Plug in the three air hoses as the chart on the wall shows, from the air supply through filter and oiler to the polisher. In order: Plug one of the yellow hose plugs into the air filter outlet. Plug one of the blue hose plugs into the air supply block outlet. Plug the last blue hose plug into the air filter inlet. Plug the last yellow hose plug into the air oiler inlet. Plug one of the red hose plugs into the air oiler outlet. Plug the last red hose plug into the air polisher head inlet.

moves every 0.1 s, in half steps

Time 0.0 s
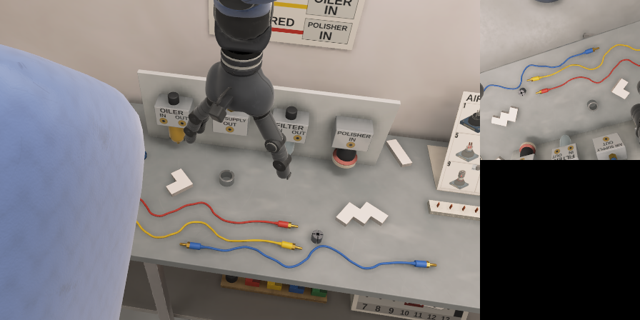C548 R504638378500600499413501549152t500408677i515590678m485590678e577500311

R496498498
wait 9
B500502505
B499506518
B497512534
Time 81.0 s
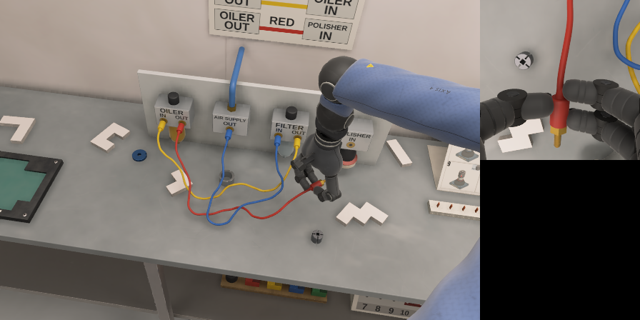C548 R556714418499600500443499582008t500483657i515511660m485516660e618592335

R557470514498462498500
R559476516500462500500e507484486
R561484516500462500500
R563492516500462498500
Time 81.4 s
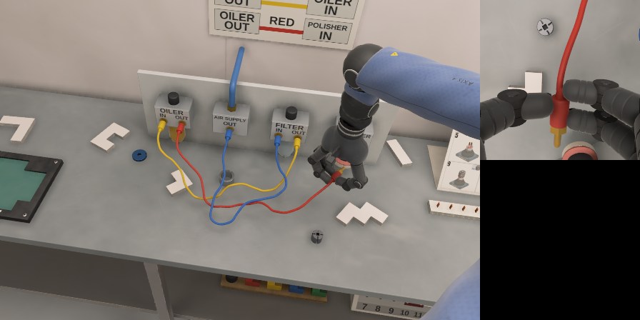C548 R568710421499600499422499563008t500483657i515511660m485516660e620588331

R559502522500462498500
R553510530500462498500
R542520538500462498500
R530528545500462500500e475512535
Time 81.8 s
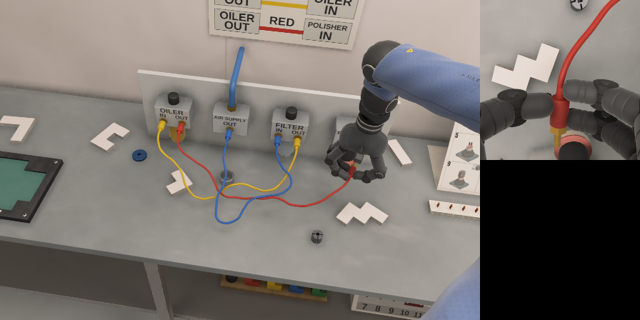C548 R580713427499600498408500539008t500483657i515511660m485516660e618589333

R518530549500462500500e468508541
R510526552502464498500
R506516552502476498500
R504506548502490498500
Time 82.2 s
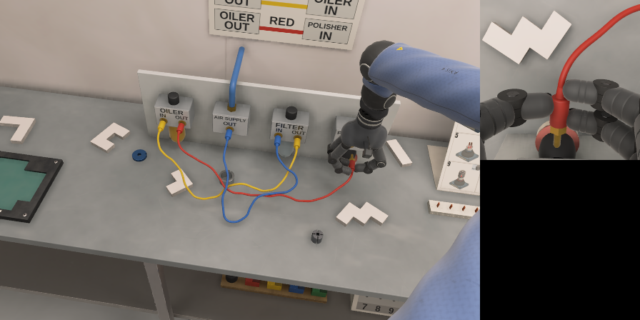C548 R583719438499600498401499516008t500483657i515511660m485516660e611591342

R501500530
R500498510
hold
hold
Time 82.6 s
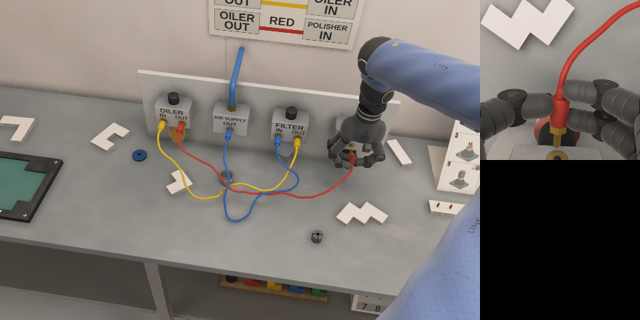C548 R584719443500600498401500515008t500483657i515511660m485516660e609591345

R496496498500498500500
hold
hold
R498496506
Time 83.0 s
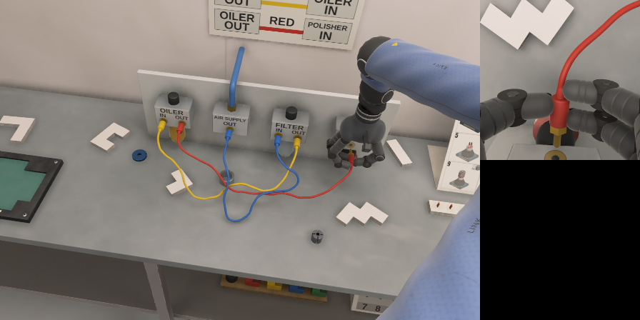C548 R584719443500600498401500514008t500483657i515511660m485516660e609591345

R501496514498498500500
R501496516
R501496514
R501496514
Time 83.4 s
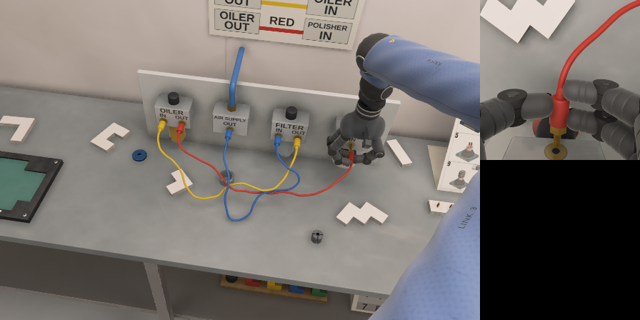C548 R584719446499600497401500513008t500483657i515511660m485516660e606592348

R501496514
R498496508
hold
hold
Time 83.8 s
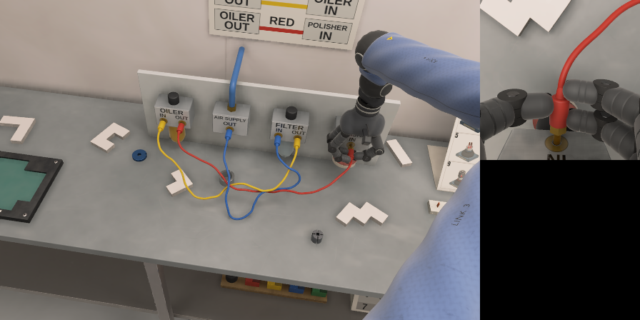C548 R584719448499600497401500513008t500483657i515511660m485516660e604592349

R498496506
R501496514500498500500
R499496518t500521487i500481489
R499496520
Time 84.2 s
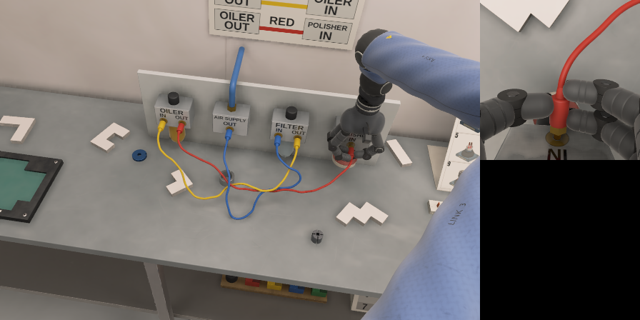C548 R585719450499600497401500513008t500483657i515511660m485516660e603593351

R501496520
R501494520
R501496518
hold
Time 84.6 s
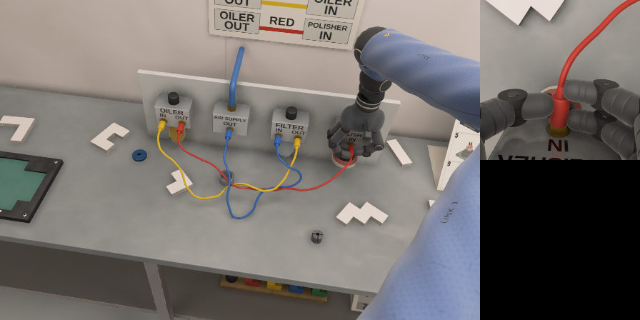C548 R585719452499600497401500513008t500484657i515512660m485516660e601594353

R498496502
R496496494e498500502
R496496494e496496502
hold
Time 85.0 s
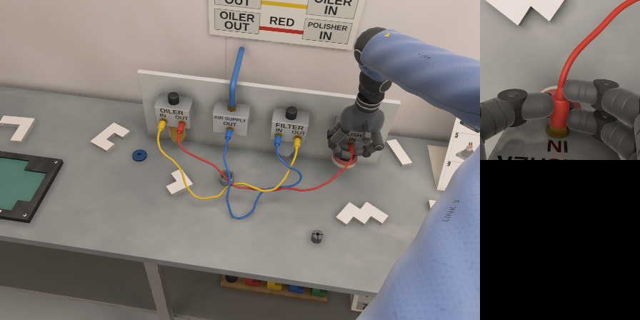C548 R585719452499600497401500513008t500483657i515512660m485516660e601593352

hold
R496496496m500481489
Rt500514492i500488493m500487493
Rt500500498i500503497m500500497
Rt500490502i500513500m500509500
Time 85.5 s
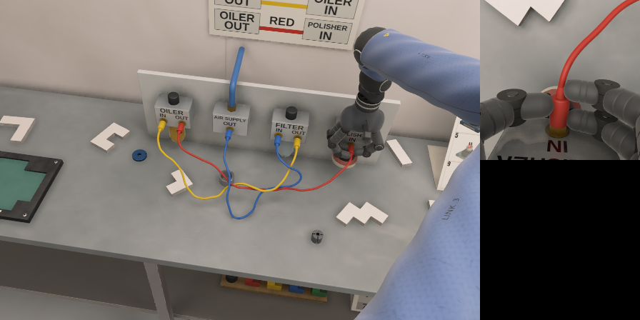C548 R585719452499600497401500513011t500482657i515514659m485517659e601592352

Rt500489502i500515500m500510500
Rt500489502m500510501
Rt500495501i500505501m500504501
Rt500499500i500501500m500501500
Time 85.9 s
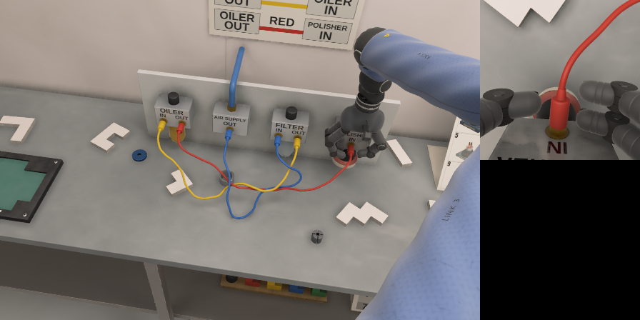C548 R585719452499600497401500513033t500471659i515527660m485527660e601592352

Rt500501500
hold
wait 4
R495468484t500492501i500509501m500508501
R493440466t500491501m500509501
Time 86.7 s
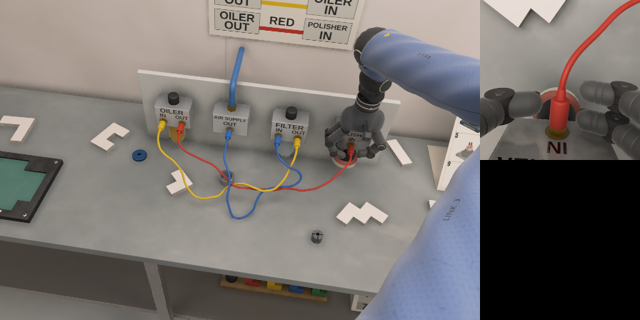C548 R585718451499600497401500513034t500471659i515528660m485528660e602591351

R490418446i500508501
R487418432m500504501
R485424421e540460442
R485436415e540464440
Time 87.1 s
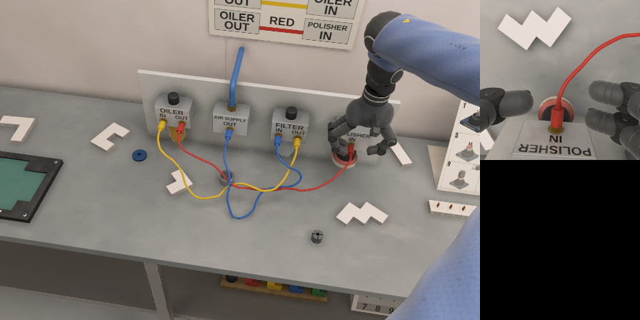C548 R583702438500600498401500512049t500463660i515535661m485535661e612582338

R485448423
R487460436
R491478462
hold
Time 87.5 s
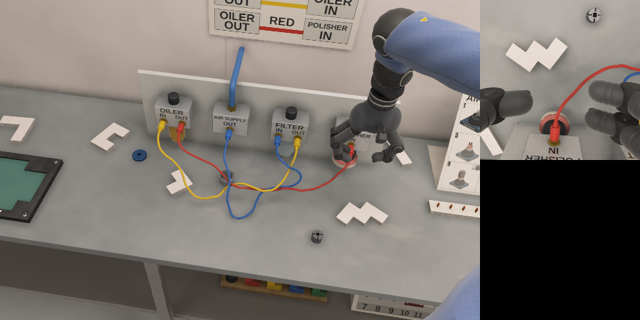C548 R581694425500600498401500512050t500463660i515535661m485536662e618577328

hold
hold
hold
hold
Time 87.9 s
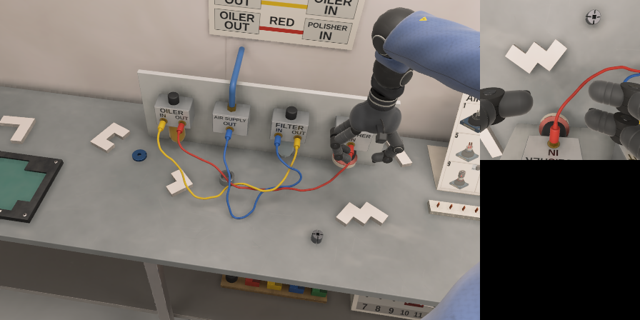C548 R581694425500600497401500513050t500463660i515535661m485536662e618577329

R498494496
hold
hold
hold
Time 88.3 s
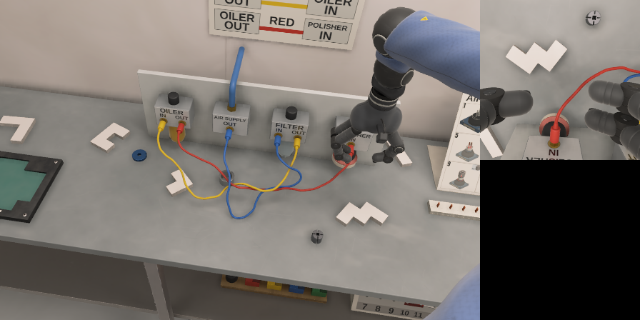C548 R581694425499600497401500513050t500463660i515535661m485536662e618577328

hold
hold
hold
hold
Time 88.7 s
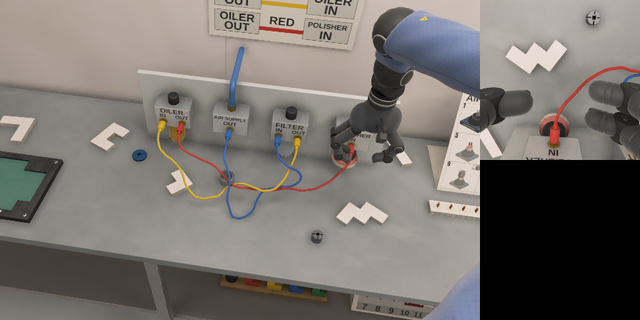C548 R581694425499600497401500512050t500463660i515535661m485536662e618577329

hold
hold
hold
hold
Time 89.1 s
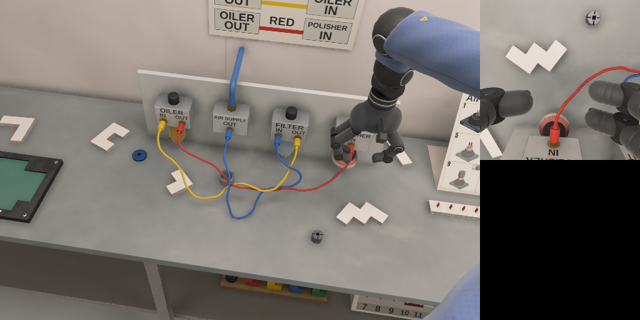C548 R581694425499600497401500512050t500463660i515535661m485536662e618577329

done
